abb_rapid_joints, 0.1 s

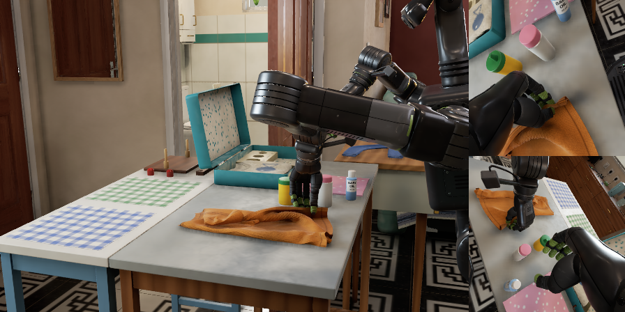R joints 94 73 -50 142 -82 80 -149, 335 -191 201, 0 1 -100, 76 65 1, 42, tips 15 18 125, 21 75 125, 4 75 125, -13 76 122, -28 78 109. L joints 115 21 -111 117 87 -53 30, 372 -8 28, -12 28 -95, -36 88 30, 0, tips 15 -40 124, 21 -54 126, 4 -55 124, -13 -49 122, -28 -52 110. Torso joints 180. Base. Camera 73 1262 460, 37 -90 -22, -93 -37 -2
T_ROB_R: MoveAbsJ [94.0,72.7,-49.5,141.7,-81.7,80.3,-148.9], vmax, fine, tool0;
T_ROB_R: g_MoveTo 42.1;
T_ROB_R: Set_thumb [15.3,18.2,124.5];
T_ROB_R: Set_index [20.9,75.3,125.2];
T_ROB_R: Set_middle [4.1,75.3,125.2];
T_ROB_R: Set_ring [-12.7,76.2,121.9];
T_ROB_R: Set_little [-27.8,77.8,109.1];
T_ROB_L: MoveAbsJ [115.2,20.7,-111.0,116.9,86.7,-52.6,29.5], vmax, fine, tool0;
T_ROB_L: g_MoveTo 0.0;
T_ROB_L: Set_thumb [15.2,-39.9,123.6];
T_ROB_L: Set_index [21.2,-53.9,125.6];
T_ROB_L: Set_middle [4.0,-54.9,124.2];
T_ROB_L: Set_ring [-12.7,-49.3,121.9];
T_ROB_L: Set_little [-27.5,-51.6,109.7];
Set_torso [180.0];
Set_base [0.0,0.0,0.0];

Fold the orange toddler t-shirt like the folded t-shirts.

T_ROB_R: g_MoveTo 42.0;
T_ROB_R: Set_thumb [15.4,18.1,124.5];
T_ROB_R: Set_index [21.0,75.1,125.2];
T_ROB_R: Set_middle [4.1,75.5,125.3];
T_ROB_R: Set_ring [-12.7,76.0,121.8];
T_ROB_R: Set_little [-27.7,77.4,109.0];
T_ROB_L: MoveAbsJ [115.3,21.1,-110.7,117.1,87.0,-52.5,28.9], vmax, fine, tool0;
T_ROB_L: Set_thumb [16.4,-48.3,120.8];
T_ROB_L: Set_index [20.4,-47.8,123.2];
T_ROB_L: Set_middle [4.1,-53.5,123.6];
T_ROB_L: Set_ring [-12.7,-49.1,121.9];
T_ROB_L: Set_little [-27.1,-51.2,109.7];
Set_base [0.1,-0.1,0.0];
